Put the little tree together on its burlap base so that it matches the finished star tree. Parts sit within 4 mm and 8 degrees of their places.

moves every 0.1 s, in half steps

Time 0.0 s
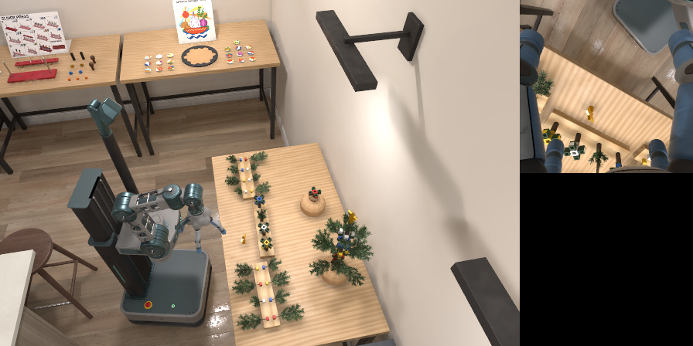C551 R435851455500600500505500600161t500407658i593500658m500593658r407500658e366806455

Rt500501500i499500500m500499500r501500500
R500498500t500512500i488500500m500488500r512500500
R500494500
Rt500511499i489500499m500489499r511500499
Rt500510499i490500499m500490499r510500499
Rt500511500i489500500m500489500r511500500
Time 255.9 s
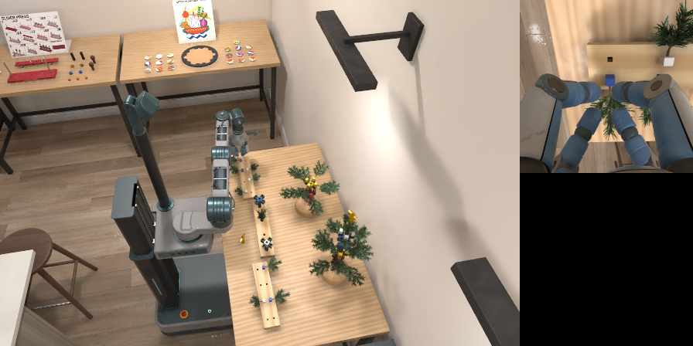C551 R469891607499600500441499420023t500479657i521500658m500521657r479500657e452834548

R506526496500498498500
R509552491
R509558493502498500500
R508548497
R504536498
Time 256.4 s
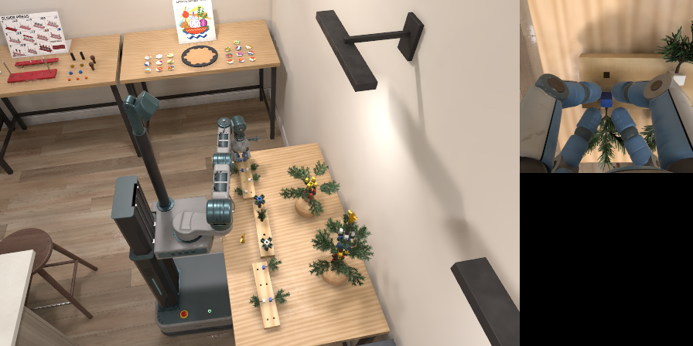C551 R471902606500600500442500419023t500479657i521500658m500521657r479500657e452845547

R502524500
R500512500
hold
hold
hold
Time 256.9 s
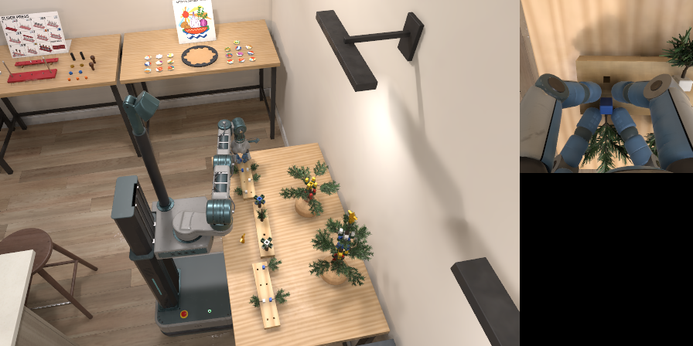C551 R471905606500600500442500419023t500479657i521500658m500521657r479500657e452849547

Rt500505500i494500500m500495500r505500500
hold
Rt500505500i494500500m500495500r505500500
Rt500505500i494500500m500501500r499500500
Rt500505500i494500500m500501499
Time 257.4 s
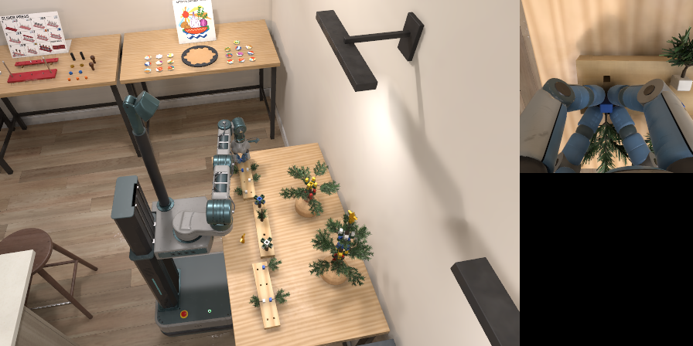C551 R471905606500600501442500419016t500485658i515500658m500520658r480500658e452849547

Rt500501500i498500499m500496499r503500499
Rt500503497i493500495m500488495r512500495
Rt500506496i489500493m500483493r517500493
Rt500507496
hold
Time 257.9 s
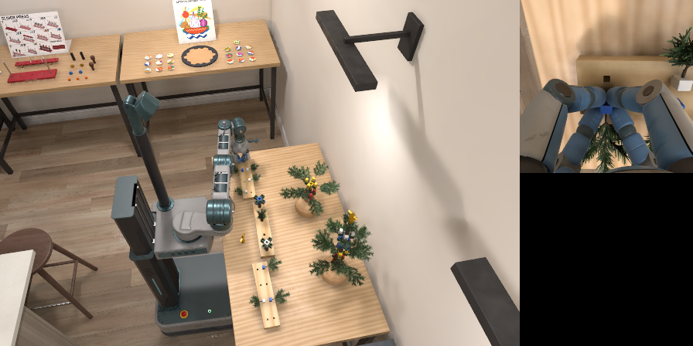C551 R471905606500600500442500419013t500487657i513500657m500518658r481500658e452849547

R502492500
R502478502i489501494m499485493r515501492
R502460502500496500500i489501494m499484492r516501492
R500446498500492500500i488501494m499484492r516501492
R501438490500476500500i488501494m499484492r516501492
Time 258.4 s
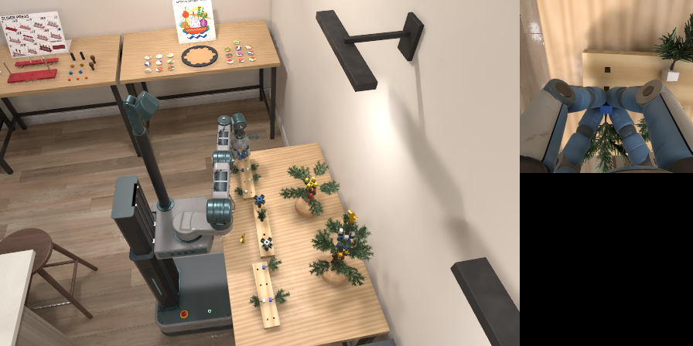C551 R471896606500600501446500416013t500487657i513500657m500518658r481500658e453841547

R504438478500454498500t500507497i488501494m499483492r517501492
R509446467498438498500t500507496i487501493m499482491r518501491
R511456461498432500500t500508496i486501492m499481490r519501490
R511464461498428502500i486501492m499481490r519501490
R509470463500428500500i486501492m499481490r519501490
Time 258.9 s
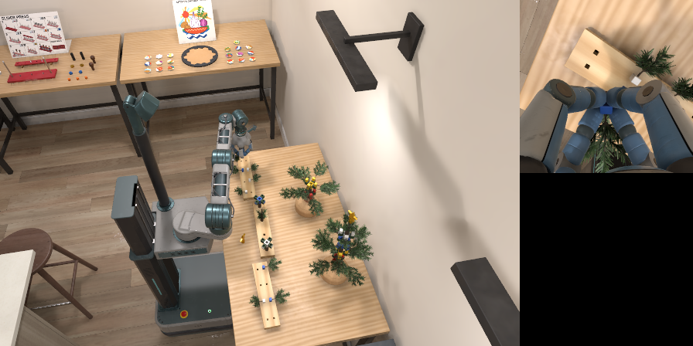C551 R474883597500600500502500400012t500487656i512500657m500518658r481500658e454828537

R509474465500428500500i486501492m498481490r519501490
R509476465500428500500i486501492m498481490r519501490
R509478465500428502500i486501492m498481490r519501490
R509482463500428502500i486502493m498481490r519502490
R511484465498428500500i486502493m498481490r519502490
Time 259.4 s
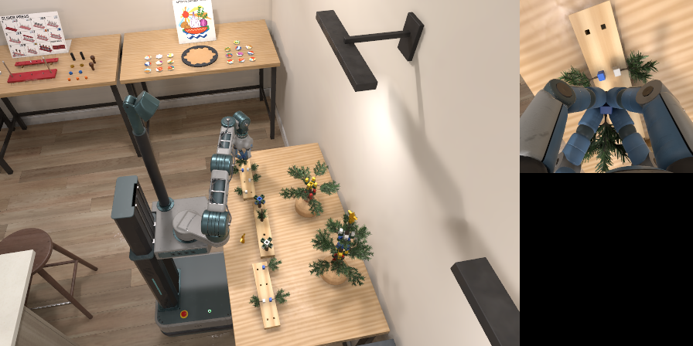C551 R476878588501600500564500423012t500487656i512500657m500518658r481500658e455822524

R511484465498428500500i486502493m498481490r519502490
R511484467500428500500i486502492m498481490r520502490
R511484465500428502500i486502492m498481490r520502490
R509484463500428502500t499508496i487502492m498481490r520502489
R509486465500428500500i487502493m497481490r520502490
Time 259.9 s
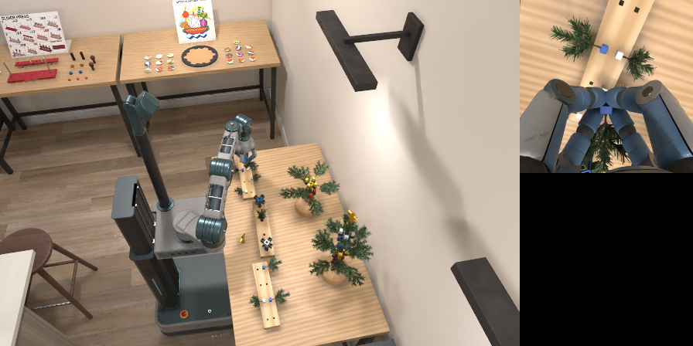C551 R479874579501600500598499480012t500487656i512500657m500518658r481500658e455817513

R509486463500428500500i487502493m497481490r520502490e506482453
R511490463498428500500t499507496i487502493m497481490r520502489
R512492471498444500500t499507496i487502493m497481490r520502489
R505494490500474502500t499507496i487502493m497481490r520502489
Rt499507496i487502493m497481489r520502489
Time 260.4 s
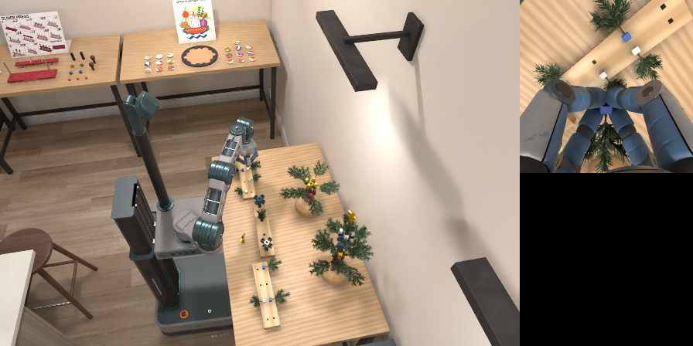C551 R481872572501600500597499526012t500487656i512500657m500518658r482500658e456812504

R502500498500500500500i487502493m497481489r520502489
R500500500500500500500i488502493m497481489r520502489
Rt499507497i488502493m497481490r520502489
Rt499507497i488502493m497481490r520502489
R502498498500496500500t499507497i488502493m497481490r520502489
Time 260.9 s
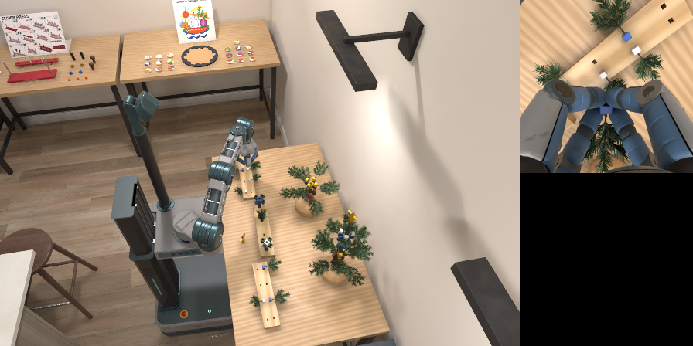C551 R481872572501600500597499526012t500487656i512500657m500518658r482500658e457813504

R505496486500470500500t499507497i488502494m497481490r520502489e503480484
R510494473500442500500t499507497i488503494m497481490r520502489e503460470
R511492463500430500500t499507497i488503494m497481490r520503489e501462468
R509492463500428500500t499507497i488503494m497481490r520503489
R509492463498428500500t499507497i488503494m497481490r520503489
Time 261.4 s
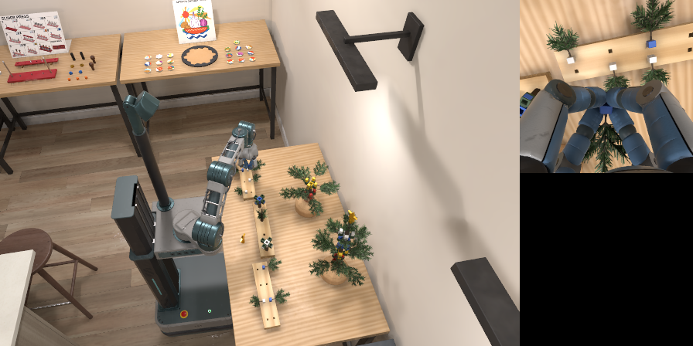C551 R483871565501600501574499567012t500487657i512500657m500518658r482500658e457805497

R511494465498426500500i488503494m497481490r520503489
R511494465498428500500t499507496i488503494m496481490r520503489
R509494465500428500500t499507496i488503494m496480490r520503489
R509494465500428500500t499506497i489503494m496480490r520503489
R513494465498428500500t499506497i489503494m496480490r520503489
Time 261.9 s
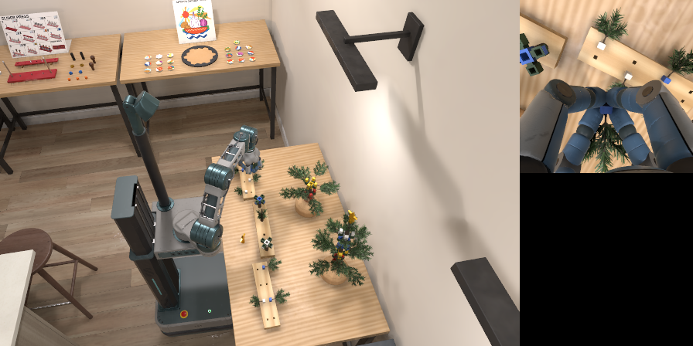C551 R486869555500600501509499600012t500487657i512500657m500518658r482500658e456801490

R511496465498428500500t499506497i489503494m496480490r520503489e494492476
R507500465498426500500t499506497i489503494m496480489r520503489e490494475
R507500465500426500500t499506497i489503494m496480489r520503489e492492475
R509498465500428500500t499506497i489503494m496480489r521503489e494488474
R511498465498428500500t499506497i489503494m496480489r521503489e492490475
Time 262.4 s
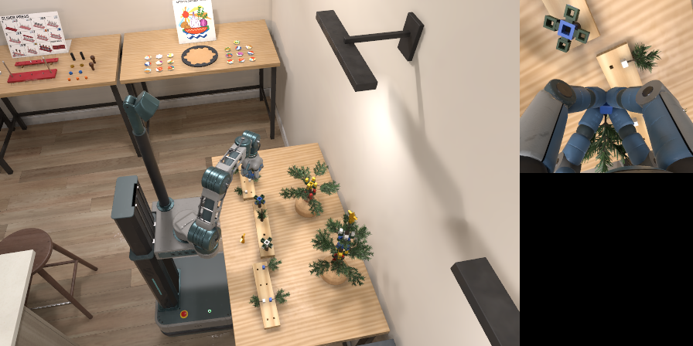C551 R488868545500600500445500584012t500487657i512500657m500518658r482500658e454798483

R511500463498428500500t499506497i489503494m496480489r521503489e492492477
R511504463500426500500t499506497i489503494m496480489r521503489e492492475
R511508463500426500500t499506497i489503494m496480489r521503488
R511508465498428500500t499506497i490503494m496480489r521503488
R511508465498428500500t499506497i490503494m496480489r521503488
